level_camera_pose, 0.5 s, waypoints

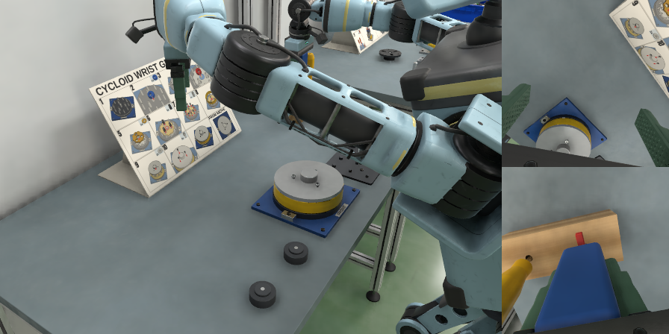R 149 535 1378, 0 100 1, -52 1 -85, 42. L -145 387 890, 0 100 0, -7 0 100, 110. Base. Camera 688, 0 54 84, 100 0 0
R537634595500600501448501415042 L464597472500600500493500600110 B500500500

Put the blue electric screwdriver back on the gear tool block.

R537634595500600501448501415056
